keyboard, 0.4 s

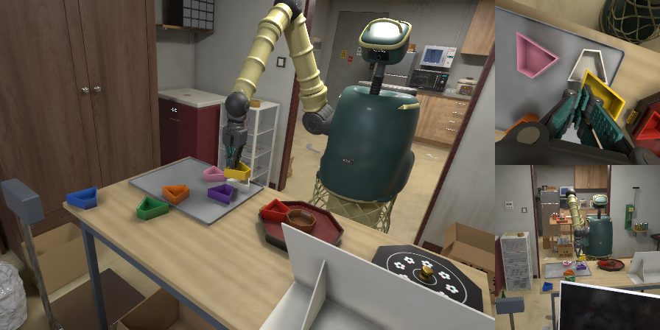R -17 446 1006, 0 100 1, 83 1 -56, 2. Camera 565, 4 40 91, 100 -9 0

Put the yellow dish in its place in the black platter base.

> d63 f1 s86 q33 x2
